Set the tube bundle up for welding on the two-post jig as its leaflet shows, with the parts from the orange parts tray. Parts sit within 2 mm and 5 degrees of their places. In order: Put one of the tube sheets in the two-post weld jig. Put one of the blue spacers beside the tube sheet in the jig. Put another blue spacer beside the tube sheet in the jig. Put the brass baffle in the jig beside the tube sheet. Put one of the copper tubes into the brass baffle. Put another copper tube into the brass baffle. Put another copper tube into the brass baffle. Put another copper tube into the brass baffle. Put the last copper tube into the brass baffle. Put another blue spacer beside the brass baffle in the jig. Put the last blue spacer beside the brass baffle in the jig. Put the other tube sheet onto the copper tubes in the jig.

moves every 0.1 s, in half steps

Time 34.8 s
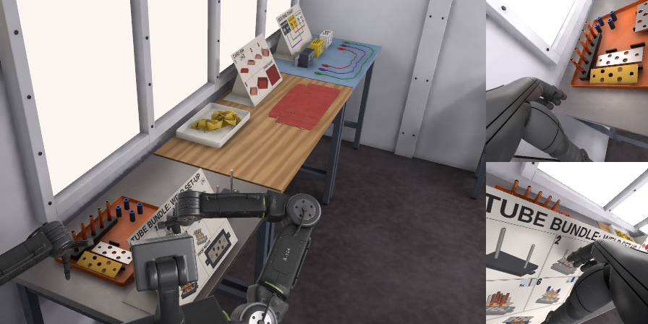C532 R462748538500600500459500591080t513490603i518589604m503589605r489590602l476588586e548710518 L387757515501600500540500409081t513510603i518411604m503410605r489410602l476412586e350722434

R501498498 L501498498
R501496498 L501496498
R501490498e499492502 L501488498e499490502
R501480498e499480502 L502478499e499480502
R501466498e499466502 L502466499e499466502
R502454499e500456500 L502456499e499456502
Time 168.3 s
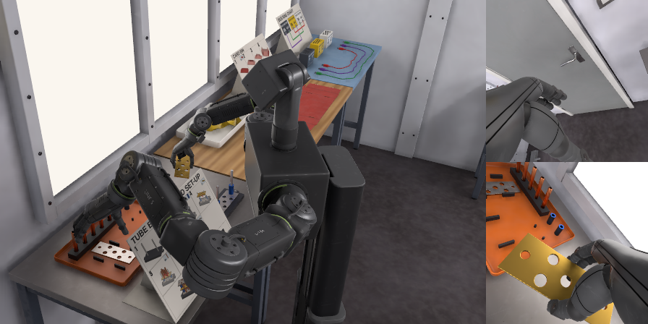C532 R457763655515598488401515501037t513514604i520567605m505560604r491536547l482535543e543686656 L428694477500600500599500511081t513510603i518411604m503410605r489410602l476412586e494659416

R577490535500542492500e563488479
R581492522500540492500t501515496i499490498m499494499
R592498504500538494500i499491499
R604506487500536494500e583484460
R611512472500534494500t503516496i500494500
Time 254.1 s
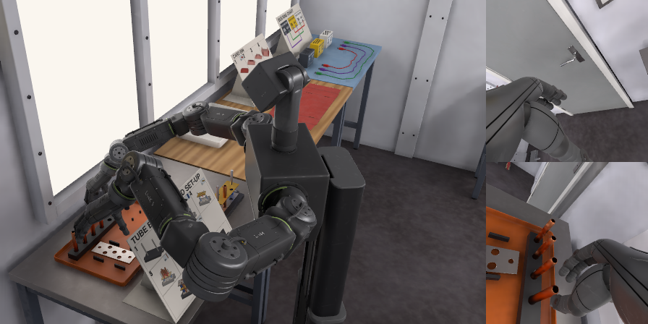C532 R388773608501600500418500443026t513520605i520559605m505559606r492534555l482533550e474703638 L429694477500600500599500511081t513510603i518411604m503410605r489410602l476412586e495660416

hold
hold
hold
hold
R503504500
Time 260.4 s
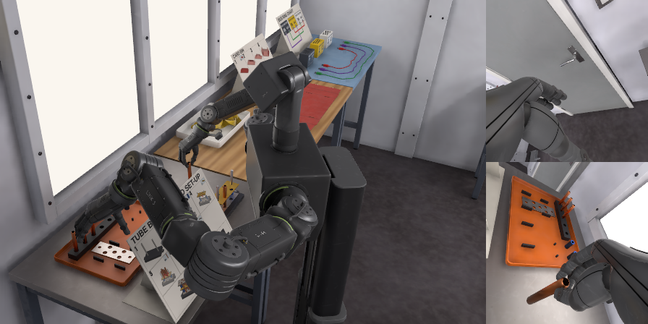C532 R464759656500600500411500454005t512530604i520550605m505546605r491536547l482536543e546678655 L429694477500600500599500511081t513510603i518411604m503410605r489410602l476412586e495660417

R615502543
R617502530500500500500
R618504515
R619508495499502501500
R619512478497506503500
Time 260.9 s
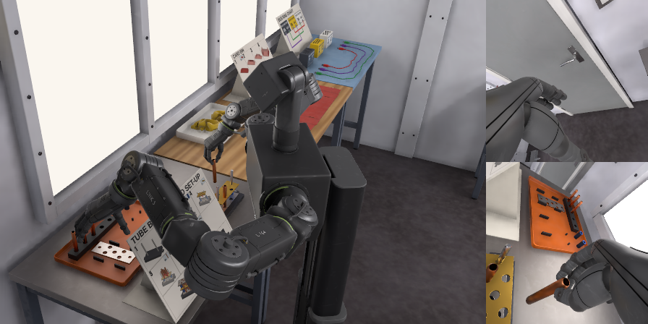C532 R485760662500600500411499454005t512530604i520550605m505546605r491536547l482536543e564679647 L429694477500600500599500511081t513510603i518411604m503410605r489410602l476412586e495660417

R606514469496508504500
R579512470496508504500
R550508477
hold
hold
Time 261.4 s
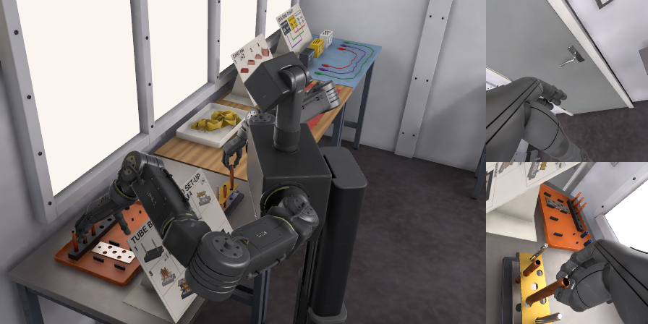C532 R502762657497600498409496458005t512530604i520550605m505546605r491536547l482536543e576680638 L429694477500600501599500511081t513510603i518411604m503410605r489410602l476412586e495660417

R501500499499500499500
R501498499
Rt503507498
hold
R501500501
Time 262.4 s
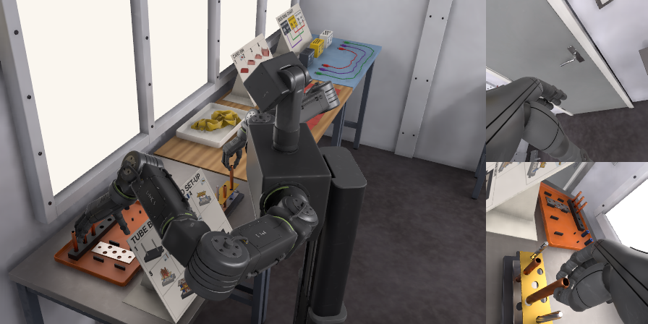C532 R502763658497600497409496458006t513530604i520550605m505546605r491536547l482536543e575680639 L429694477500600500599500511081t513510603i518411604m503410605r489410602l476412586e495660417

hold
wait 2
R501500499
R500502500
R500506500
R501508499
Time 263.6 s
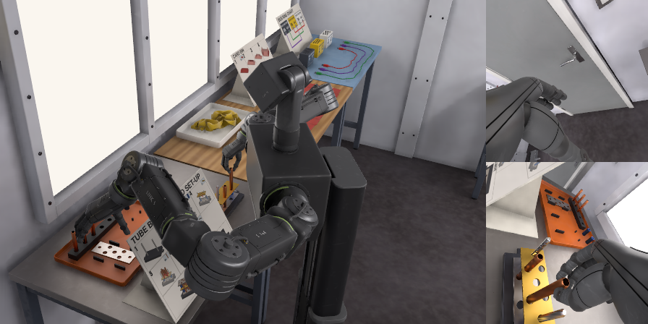C532 R501767658497600498409496458006t513530604i520550605m505546605r491536547l482536543e575683639 L429694477500600500599500511081t513510603i518411604m503410605r489410602l476412586e495660417

R504520496
R504524496503500503500
R504524496503500503500e499510501
R504524496503500503500e497506503
R506524497503500503500e496504504
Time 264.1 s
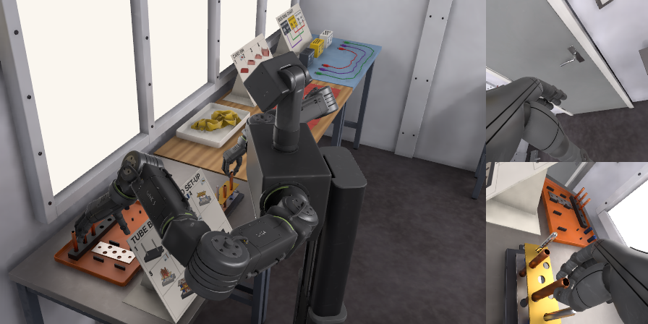C532 R502772658495600499409495458006t513530604i520550605m505546605r491536547l482536543e575685639 L429694477500600500599500511081t513510603i518411604m503410605r489410602l476412586e495660417

R506520497503500503500
R503512497t501505499i499495499r500500501l500499500
R503506497l501499501
Rr500500502
Rm501499499
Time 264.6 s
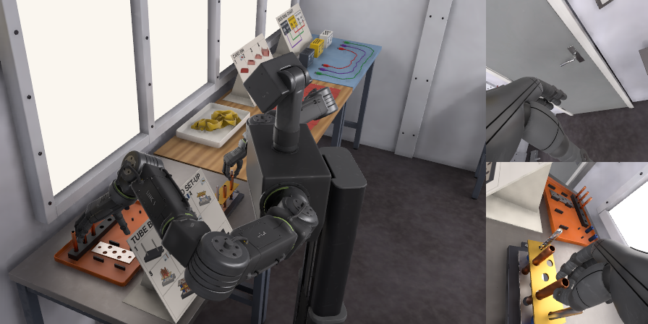C532 R502774658494600500409495458006t513529604i520550606m505546605r491536548l482535544e575686640 L429694477500600500599500511081t513510603i518411604m503410605r489410602l476412586e495661417

hold
hold
R501500499
R501502499m499500500r500499500l500500501
R501504499
R500506500
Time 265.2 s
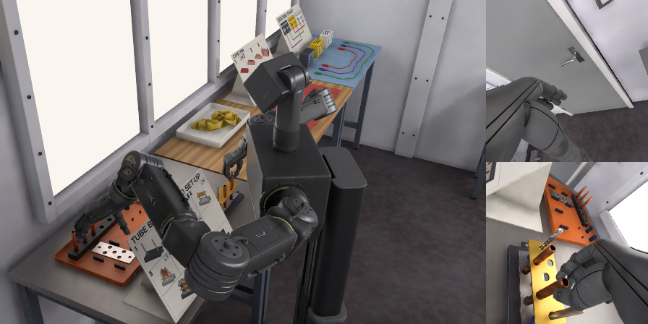C532 R502774658494600500409495458006t513529604i520550606m505546605r491535549l482535544e575687640 L429694477500600500599500511081t513510603i518411604m503410605r489410602l476412586e495661417

R500508500
R500508500499500499500
R501508499
R501508499
R501506499
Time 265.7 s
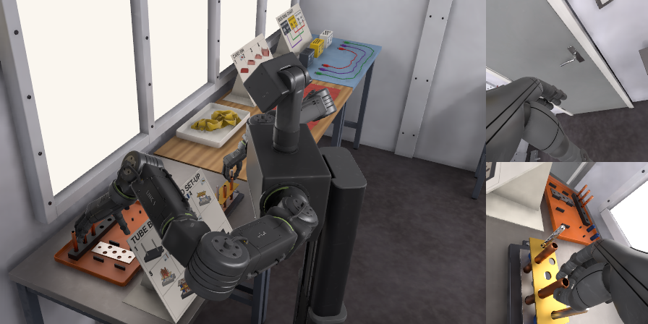C532 R502776658495600499409495458006t513529604i520550606m505546605r491535549l482535545e574688640 L429694477500600500599500511081t513510603i518411604m503410605r489410602l476412586e495661417

R501504499
R501502499
hold
hold
hold
Rt500503499i499498499
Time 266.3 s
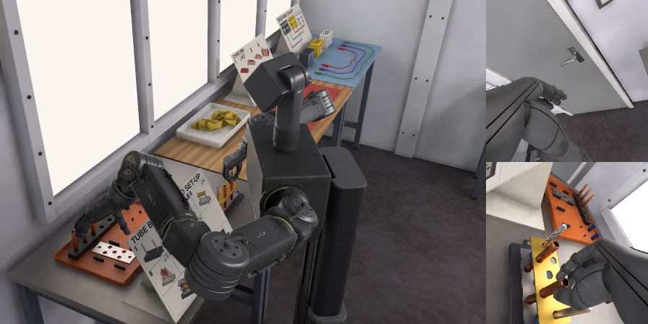C532 R502777658495600499409495458006t513529604i520550606m505546605r491535549l482535545e573689640 L429694477500600500599500511081t513510603i518411604m503410605r489410602l476412586e495661417

Rt499500500i500499500
Rt500499500i500501500m500501500
Rt500498500i500502500m500502500
Rt501498500i500503500m500503500
Rt501497500i500503500m500504500
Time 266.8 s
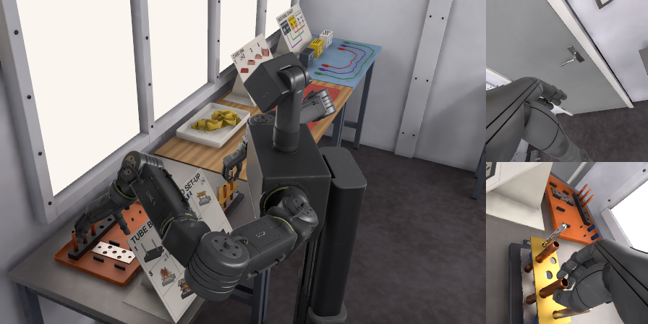C532 R502777658495600499409495458011t513527604i520553606m505549605r491535549l482535545e573688640 L429694477500600500599500511081t513510603i518411604m503410605r489410602l476412586e495661417

Rt500498500m500505500r500500501l500500501
Rr500500503l500499503
hold
Ri499499499r500500503l500500502
Rl500500501
Rr500500502l500500501
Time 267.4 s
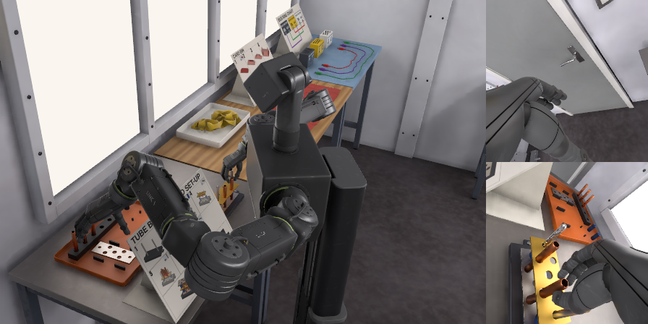C532 R502777658495600499409495458015t513525604i520553605m505553605r491535553l482534548e573688640 L429694477500600500599500511081t513510603i518411604m503410605r489410602l476412586e495661417

Rl500500501
hold
Rm501501500r500499502l501499502
hold
R501496499
R501476499
R497452500t500499500i500501500
R472430505499502501500e488454508
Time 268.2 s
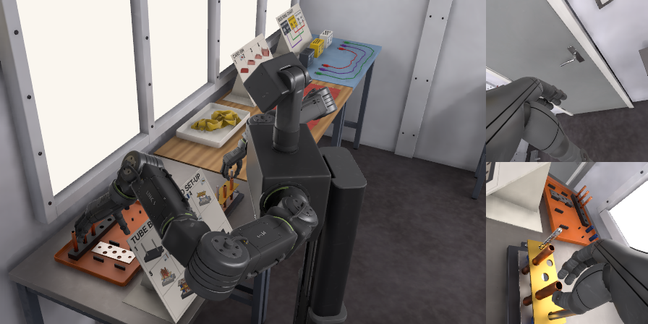C532 R502773658495600500409495458016t513525604i520554605m506554605r491534556l482533550e574687640 L429694477500600500599500511081t513510603i518411604m503410605r489410602l476412586e495661417

R440420513496504501500m500501500
R402434513494504503500
R377456509493504501500t500499500i500501500
R360478503491498503500
R353490493493488504500
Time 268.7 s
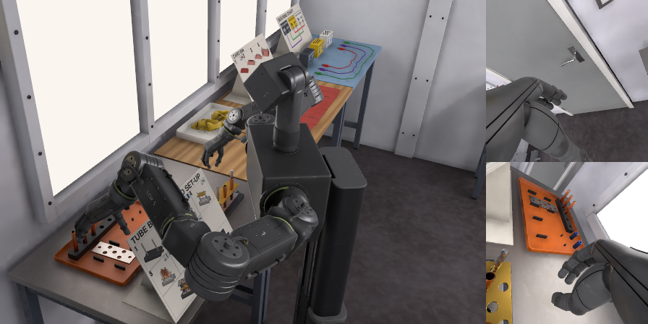C532 R481763660494600495409493460018t512524604i520555605m506555605r491534556l482533550e563681648 L429694477500600500599500511081t513510603i518411604m503410605r489410602l476412586e495661417

R353494485493480504500
R354496476494476503500t500499500m500501500
R357496465496474504500
R360496454497476503500i500501500
R366496437501482501500
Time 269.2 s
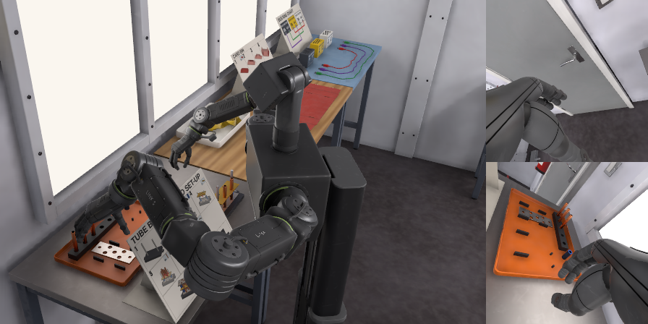C532 R451762654494599490417489446020t512523604i520555605m506556605r491534556l482533550e538686658 L429694477500600500599500511081t513510603i518411604m503410605r489410602l476412586e495661417

R373496422506492497500m500501500
R381498406509500495500
R387500398511504495500t500499500i500501500
R393504392511504495500
R395506390510504496500
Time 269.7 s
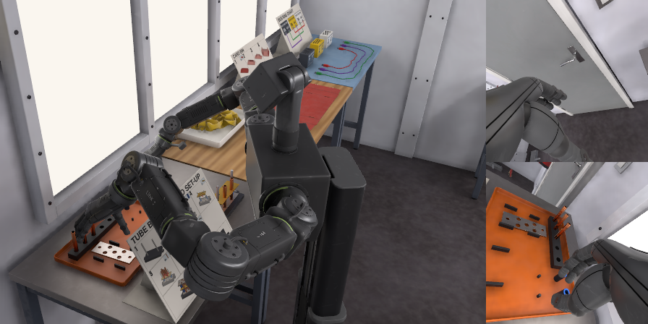C532 R428763636499600496417497445022t512522604i520557605m506557605r491534556l482533550e515687659 L429694477500600500599500511081t513510603i518411604m503410605r489410602l476412586e495661417

R395508390509504497500
R394508391507502499500t500499500i500501500m500501500
R394510391506500500500e375512456
R397512391
R395516395503498500500
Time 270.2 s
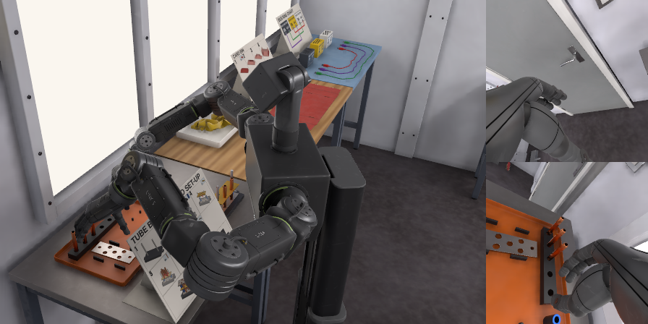C532 R406766615501600499416500445024t512521604i520558605m506557605r491534556l482533550e491690652 L429694477500600500599500511081t513510603i518411604m503410605r489410602l476412586e495660417

R394520400501496501500t501499500m500501500
R391530408
R392538418i500501500
R411538438t500499500
R437530460
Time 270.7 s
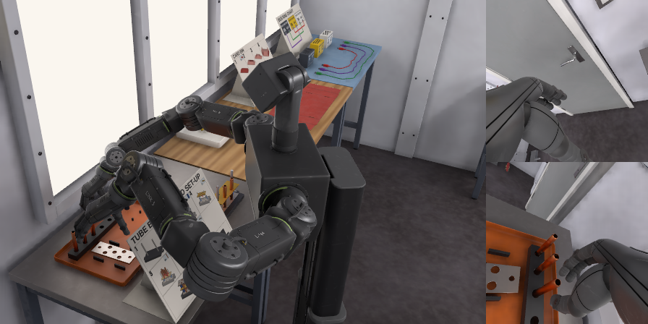C532 R385772599501600499417500444025t513520604i520558605m506558605r491534556l482533550e469697635 L429694477500600500599500511081t513510603i518411604m503410605r489410602l476412586e495660417

R467518479
hold
hold
hold
hold
hold
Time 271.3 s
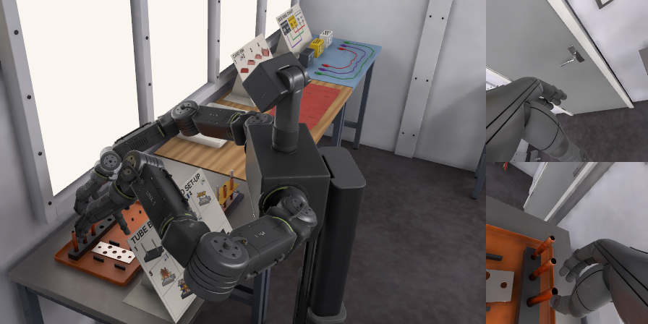C532 R382774597500600500417500444026t513520604i520559605m506558605r491534556l482533550e465699631 L429694477500600500599500511081t513510603i518411604m503410605r489410602l476412586e495660416

R503502500
R503508500t500501500i500499500
R504514502t500504499m499498499r500500499
R504522502t500501500m499499500r501500500
R506526503t500503500
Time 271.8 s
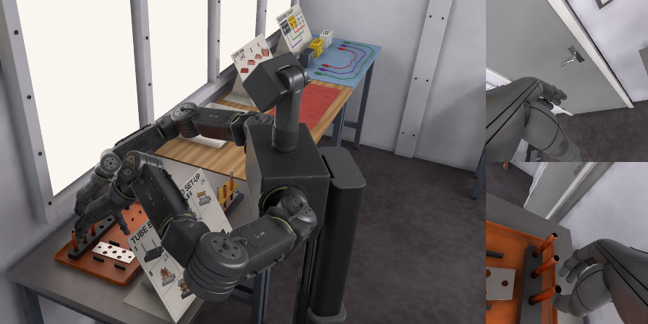C532 R382777597500600500417500444023t513522604i520558605m505557605r492534555l482533550e465701630 L429694477500600501599500511081t513510603i518411604m503410605r489410602l476412586e495660416

R506526503t500505499i500498500m500498500r500500498l500500498
R504520502t500501500i500501500m501500500r499500500l500500499
R503514503t500504499i500498500m500498499r499500499
Rt500497501i500500501m500501501r500500501l500500501
Rt500497501
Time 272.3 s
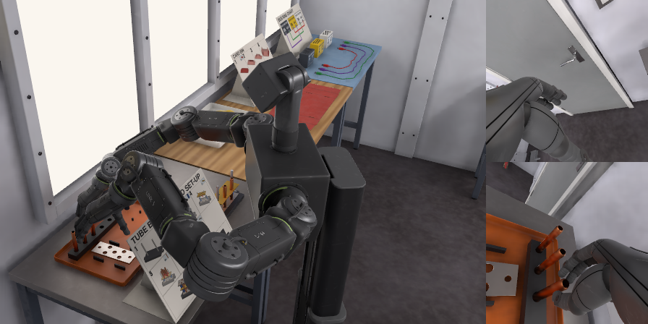C532 R382780598500600500417500444020t513524604i520557605m505557605r491534555l482533549e465704629 L429694477500600501599500511081t513510603i518411604m503410605r489410602l476412586e495660416

Rm500501501
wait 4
R504496499
hold
hold
hold
Rt500503500i500495500m500497500
Rt500506500i500493500m500494500
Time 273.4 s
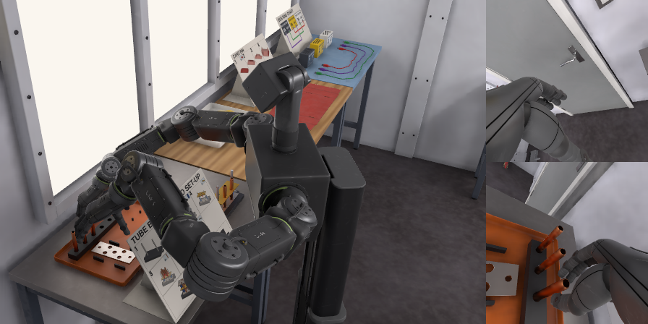C532 R383780598500600500417500444021t513522605i520556606m505557606r492534555l482533550e465703629 L429694477500600501599500511081t513510603i518411604m503410605r489410602l476412586e495660416

Ri500493500
Rt500505500i500493500m500494500
Rt500505500i500493500m500494500
Rt500500499i500497499m500494500
hold
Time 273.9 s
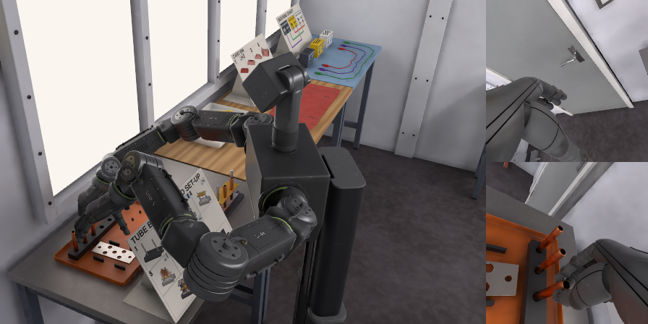C532 R383780598500600500417500444008t513527605i520548607m505548606r492534555l482533550e465703629 L429694477500600501599500511081t513510603i518411604m503410605r489410602l476412586e495660416

Rt501507498i499495498m500498498
Rt501512497i499494498m500498498r500500498l500500498
Rt501511498m500499498
Rt501509498i499495499r500500497
Rm500497499l501500498
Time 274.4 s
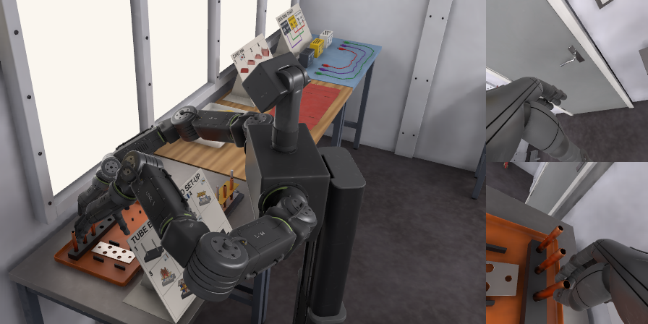C532 R383780598500600500417500444007t512528605i520547606m505548605r492534553l482533548e465703629 L429694477500600501599500511081t513510603i518411604m503410605r489410602l476412586e495660416

Rr500500498
R503492500i499493498r500500498l501500498
R503482500m500496498r500500498e497486500
R503472500r500501498l500501498
R504466499t501509497
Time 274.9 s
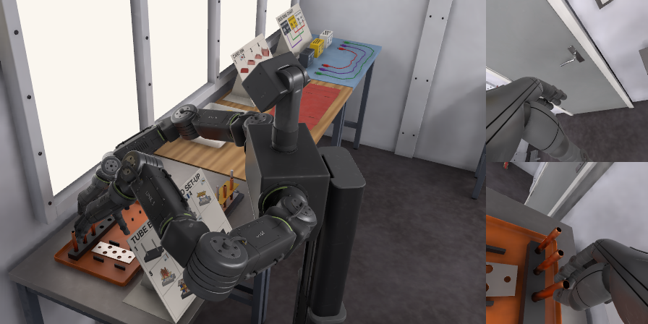C532 R383778598500600500417500444006t512528605i521546606m506548605r492534550l483533545e466702630 L429694477500600501599500511081t513510603i518411604m503410605r489410602l476412586e495660416

R504464499r500501498
R503462497t502511497l500501499
R511464497
R527466496r500501499l500501499
R555466500500502500500i497493497m499496498
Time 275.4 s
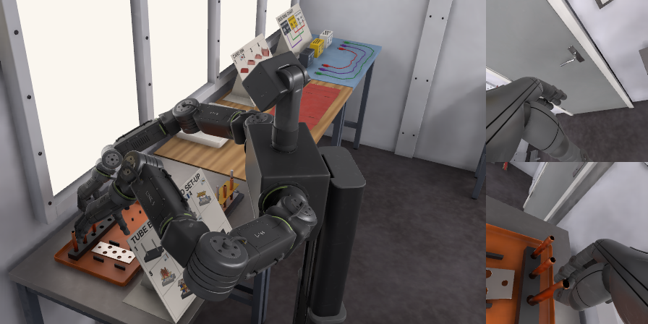C532 R384772598500600500417500444006t512529605i521546606m506548605r492535548l482535544e467697633 L429694477500600501599500511081t513510603i518411604m503410605r489410602l476412586e495660416

R580460506500506500500
R597460521500508500500e567454568
R604464542
R600470562499506499500
R594476576499506499500
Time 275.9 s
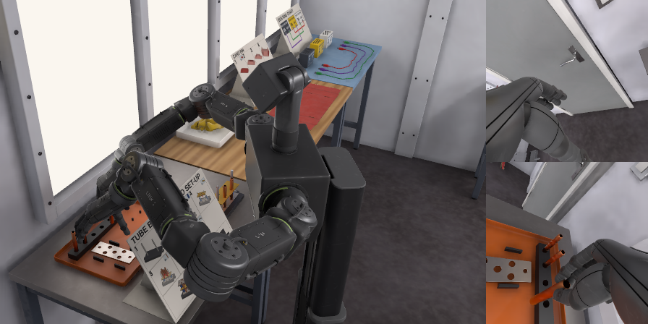C532 R401765603499600500415499447006t512529605i520547606m505548605r492536548l482535543e481689646 L429694477500600501599500511081t513510603i518411604m503410605r489410602l476412586e495661417

R590480586
R587482591499504499500
R587484591500506497500
R591486590500508497500
R594488587500510497500
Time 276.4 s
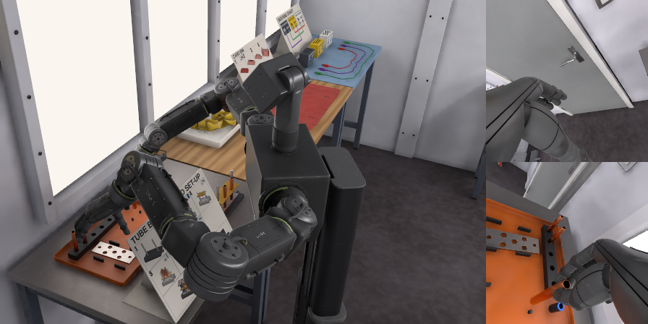C532 R418762621499600500413500451006t512529605i520547606m505548605r492536548l482535543e502688656 L429694477500600501599500511081t513510603i518411604m503410605r489410602l476412586e495661417

R595488586500512500500
R595490583500514500500
R595490583500514500500
R598490580500514497500
R598490578500514497500
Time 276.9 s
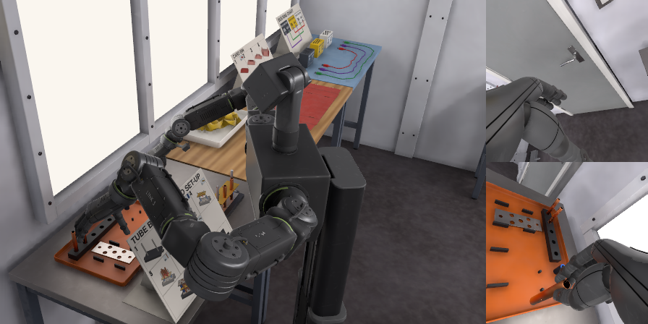C532 R434760636499600500409499458006t512529605i520547606m505548605r492536548l482535543e524687659 L429694477500600501599500511081t513510603i518411604m503410605r489410602l476412586e495661417

R600492573501514499500e606496487
R603494568500516500500
R607496561500516500500
R613500553499516499500
R616500547500516500500e606500463
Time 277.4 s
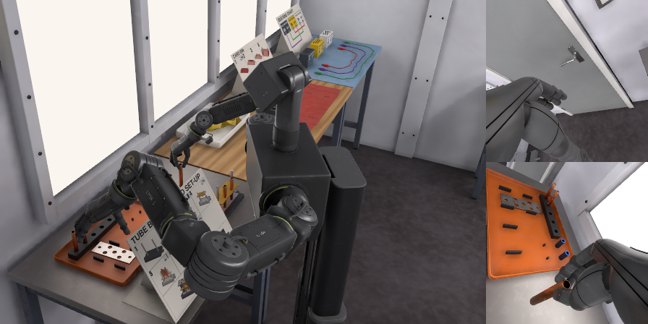C532 R457759652500600500405500469006t512529605i520547606m505548605r492536548l482535543e546686656 L429694477500600500599500511081t513510603i518411604m503410605r489410602l476412586e495660417

R619502539500516500500
R621504526500518500500
R624504512500518500500
R623508493499518501500e601482435
R624512476497516506500e595470429
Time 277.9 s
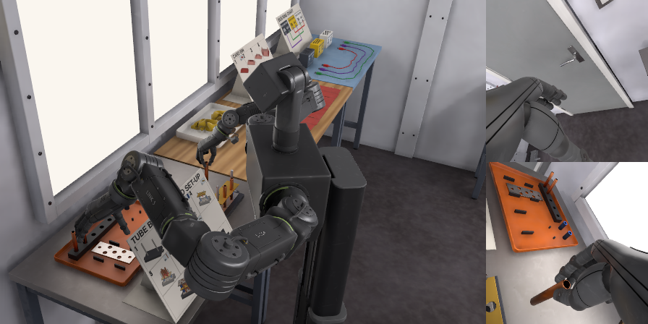C532 R481760657499600500402499481006t512529605i520546606m505548605r492536548l482535543e567684645 L429694477500600500599500511081t513510603i518411604m503410605r489410602l476412586e495661417

R608514469498512507500e575464437
R583512471498508507500t503511497m500497499r499501499l500500499e549464453
R553508480498506504500
hold
hold
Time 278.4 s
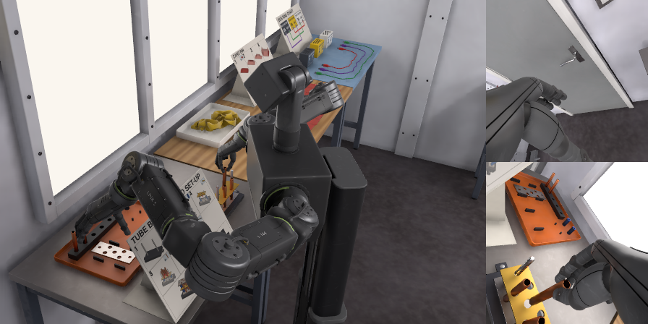C532 R496762652495600499401495487006t513529605i520547606m505548605r491536547l482535543e578679636 L429694477500600501599500511081t513510603i518411604m503410605r489410602l476412586e495661417

hold
hold
hold
R503500497e496492504
R503502497
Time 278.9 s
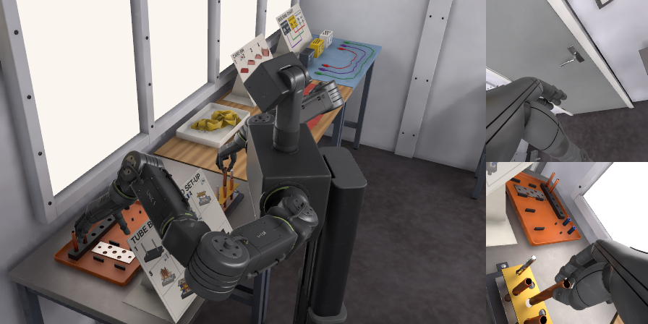C532 R496763652495600499401495487006t513529605i520547606m505548605r491537547l482535543e578679636 L429694477500600500599500511081t513510603i518411604m503410605r489410602l476412586e495661417

R504504499e493486507
R504506499
hold
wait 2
R501498499
hold
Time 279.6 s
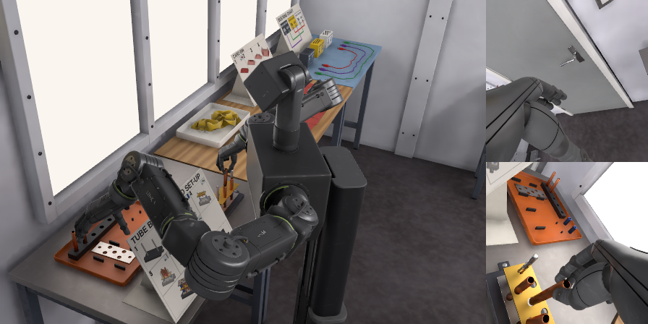C532 R497763652495600499401495487006t513529605i520547606m505548605r491537547l482535543e577677637 L429694477500600500599500511081t513510603i518411604m503410605r489410602l476412586e495660417

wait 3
R501500499
hold
hold
R500500500e494492506
R500502500
R501504499e488488508
R501508499
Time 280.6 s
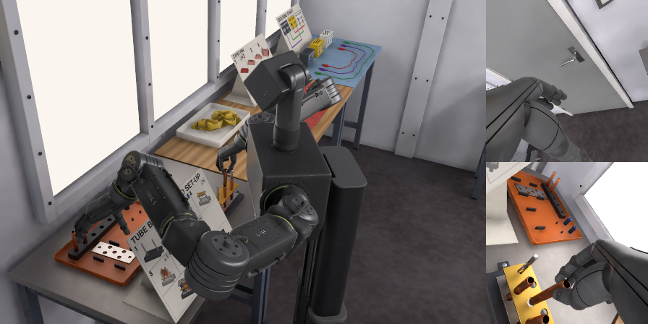C532 R496764652495600499401495487006t513529605i520547606m505548605r491537547l482535543e576676638 L429694477500600500599500511081t513510603i518411604m503410605r489410602l476412586e495660417

R501508499
R501508499
R501510499
R501512499
R501516499
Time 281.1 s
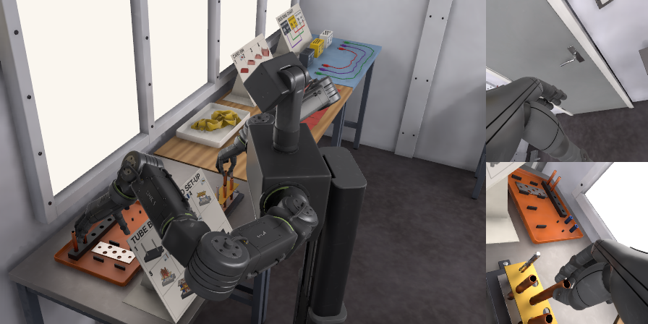C532 R496766652495600499401495487006t513529605i520547606m505548605r491537547l482535543e575677639 L429694477500600500599500511081t513510603i518411604m503410605r489410602l476412586e495661417

R501520499501500499500
R500522500500500497500
R500524500
R500524500
R500522500500500497500t501511497
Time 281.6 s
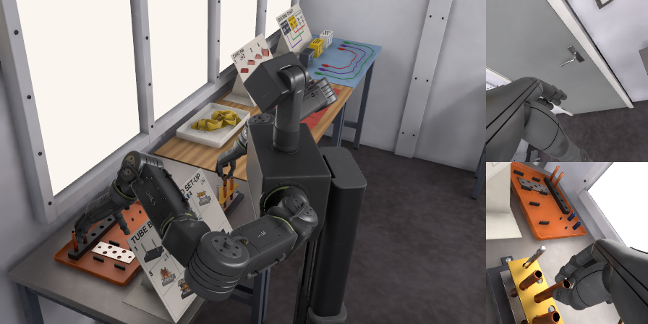C532 R496771652496600499401496487006t513529605i520547606m505548605r491537547l482535543e573679641 L429694477500600500599500511081t513510603i518411604m503410605r489410602l476412586e495661417

R500518500
R500512500
hold
R501502499
hold
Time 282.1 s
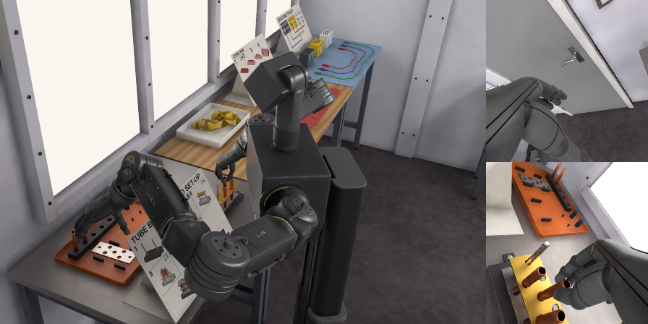C532 R496774652497600499401497487006t512529605i520547606m505548605r491537547l482535543e572680642 L429694477500600500599500511081t513510603i518411604m503410605r489410602l476412586e495661417

hold
R503500497
R503502497
R503506497501500501500
R501508499
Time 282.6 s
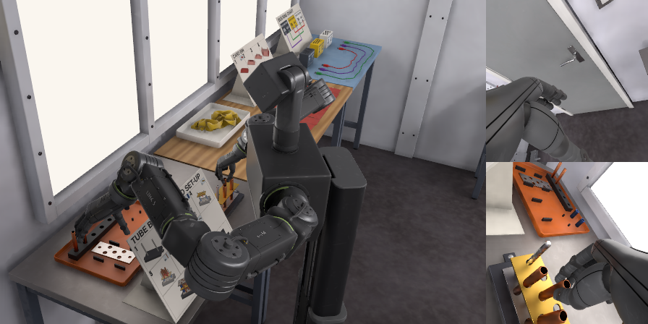C532 R496774652497600499401497487006t512529605i520547606m505548605r491537547l482535543e571681642 L429694477500600500599500511081t513510603i518411604m503410605r489410602l476412586e495661417

R501508499
R501508499501500501500
R503508497
R504508499503500503500
R504506499
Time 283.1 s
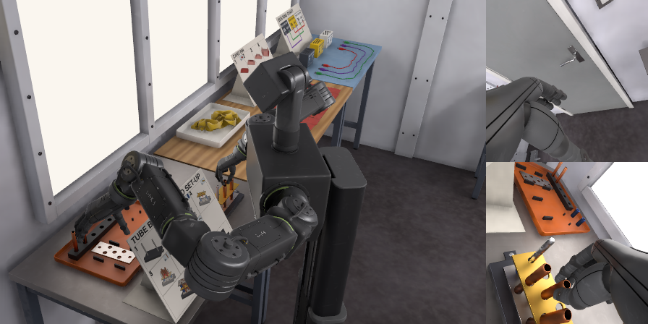C532 R496776652496600500401496487006t512529605i520547606m505548605r491537547l482535543e572683642 L429694477500600500599500511081t513510603i518411604m503410605r489410602l476412586e495661417

hold
R501502499
hold
hold
hold
Rt502508497i499495498m500497499
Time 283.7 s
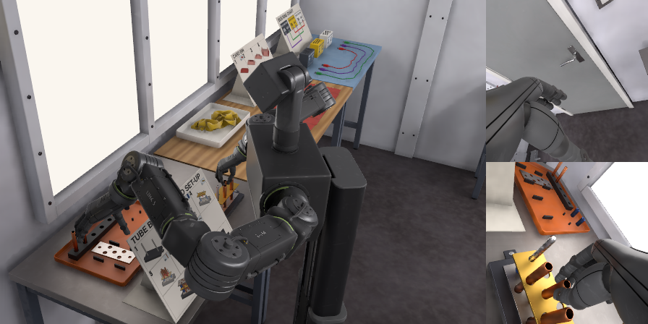C532 R496777652495600501401496487006t512529605i520547606m505548605r491537547l482535543e572684642 L429694477500600500599500511081t513510603i518411604m503410605r489410602l476412586e495661417

Rt501503499i500498499m500499499
Rt500499500i500501500m500501500
Rt500499500
Rt500498500i499502500m500502500
Rt500498500i499502500m500503500
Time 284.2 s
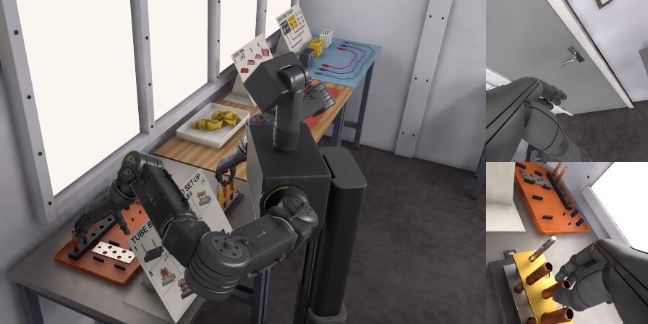C532 R496777652495600501401496487010t512527605i520549606m505550606r491537547l482535543e572684642 L429694477500600500599500511081t513510603i518411604m503410605r489410602l476412586e495661417

Rt500496500i500504500m500504500
Rt500497500
Rt500499500i500504500m500501500r500500503l500499501
Rt500501500i500502500r500498505l500498504
Rt500502500i500500499r500498506l500499503
